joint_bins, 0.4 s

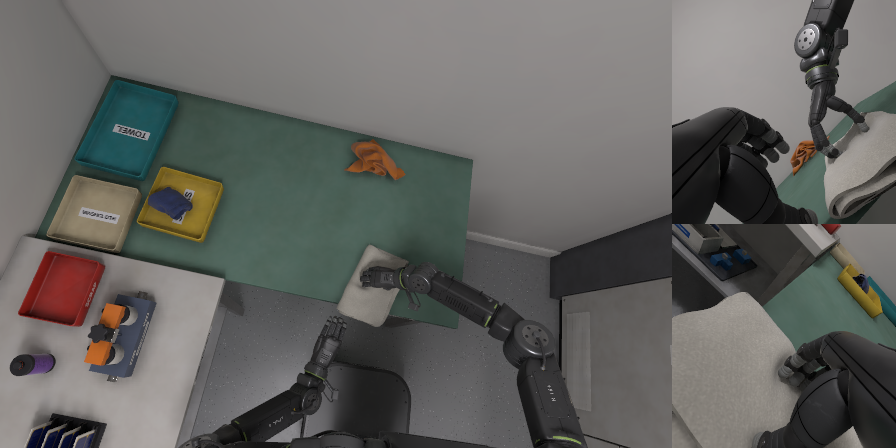R joints 63 8 -98 65 96 -37 -44, 476 107 28, 0 2 -100, 0 100 2, 53, tips 12 7 104, 18 72 105, 3 73 105, -11 73 103, -23 73 92. L joints -31 60 -39 122 -97 -46 123, 323 211 79, 72 -16 -68, -64 25 -73, 54, tips 12 -6 104, 18 -73 105, 3 -73 105, -10 -73 102, -23 -75 92. Torso joints 799. Base. Camera 262 332 1213, 31 -6 -95, 15 -98 11

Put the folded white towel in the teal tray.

126 126 132 123 133 121 114 172 128 128 128 128 128 128 128 128 128 128 128 128 128 128 128 137 89 111 100 98 112 125 173 128 128 128 128 128 128 128 128 128 128 128 128 128 128 128 128 128 128 128
